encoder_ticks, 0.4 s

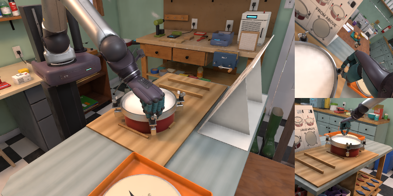R joints 7 41 9 87 20 18 -36, 670 35 110, 0 1 -100, 96 28 0, 1, tips 8 35 123, 17 58 125, 7 45 63, -10 43 56, -22 42 51. Torso joints 754. Base. Camera 1039 -318 469, -64 58 -50, 69 72 -5
2132,2514,2145,3043,2279,2248,1635,1,8,35,123,17,58,125,7,45,63,-10,43,56,-22,42,51,754,0,0,2048

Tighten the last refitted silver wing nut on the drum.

2023,2502,2021,3059,2282,2223,1770,0,21,47,120,18,47,121,7,44,63,-11,43,56,-21,41,52,754,0,0,2048
